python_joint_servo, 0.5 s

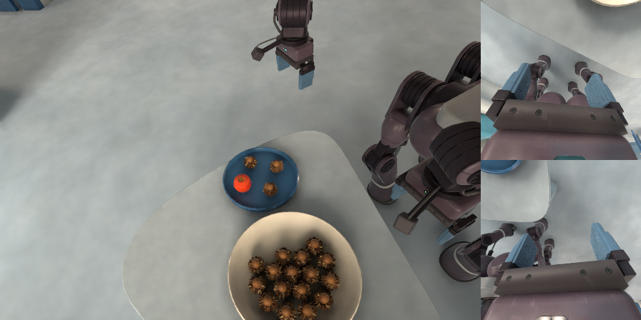R joints 9 78 -19 128 47 -63 50, 418 -393 600, 0 0 -100, 1 -100 0, 94. L joints 23 -4 -19 121 -12 -108 20, 453 78 584, 0 0 -100, 0 -100 0, 94. Torso joints 76. Camera 804 179 1113, -18 -59 -78, -88 46 -15
right.servo_j([0.164, 1.363, -0.325, 2.227, 0.819, -1.106, 0.871])
right.gripper.move(0.094)
left.servo_j([0.401, -0.066, -0.326, 2.110, -0.206, -1.884, 0.344])
left.gripper.move(0.094)
torso.move(0.076)

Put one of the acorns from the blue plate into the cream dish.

right.servo_j([0.444, 1.216, -0.504, 2.109, 0.802, -1.228, 0.675])
right.gripper.move(0.053)
left.servo_j([0.401, -0.066, -0.326, 2.109, -0.205, -1.884, 0.343])
